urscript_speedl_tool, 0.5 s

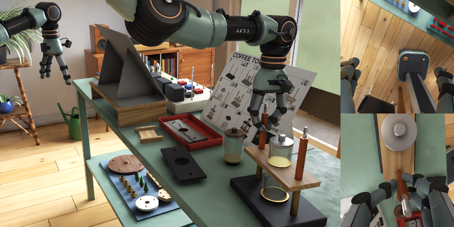R 243 341 815, -2 100 -6, -96 -4 -28, 0, tips 0 -7 144, 12 15 146, -12 5 145. L -426 332 1253, 0 100 0, 77 0 -64, 126, tips 0 75 145, 12 -74 147, -12 -74 147. Base. Camera 525, 0 36 93, 100 0 0

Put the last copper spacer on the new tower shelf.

speedl(in_tool([0.000, 0.000, 0.002, 0.00, 0.00, 0.00]), a=5) # right
rq_move(242) # right
set_thumb([0.000, -0.026, 0.009]) # right
set_index([0.000, 0.039, 0.013]) # right
set_middle([0.000, 0.005, 0.000]) # right
speedl(in_tool([0.000, 0.000, 0.000, 0.00, 0.00, 0.00]), a=5) # left
rq_move(0) # left
set_thumb([0.000, 0.000, 0.000]) # left
set_index([0.000, 0.000, 0.000]) # left
set_middle([0.000, 0.000, 0.000]) # left
set_base([0.000, 0.000, 0.000])
